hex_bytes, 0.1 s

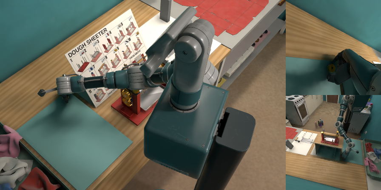R -373 1193 896, -1 100 0, -37 0 93, 29, tips 15 16 124, 15 77 126, 6 43 74, -10 41 66, -21 39 60. Base. Camera 1220, 0 80 60, 100 0 0

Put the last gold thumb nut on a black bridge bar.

7F68018008107E681CB507FE80C8008007E7800800800800800800800800800800800800800
